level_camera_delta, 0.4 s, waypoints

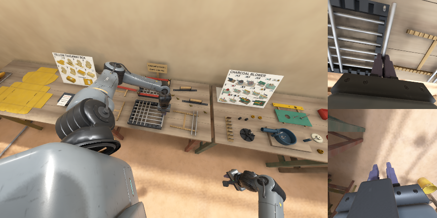R 414 835 -39, 0 100 0, 37 0 -93, 24. L 3 804 424, 0 100 1, 98 0 -19, 9. Base. Head 68 60. Camera 1710, 0 87 50, 100 0 0

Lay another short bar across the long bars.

R500500500 L405500518500499500491 B500500500
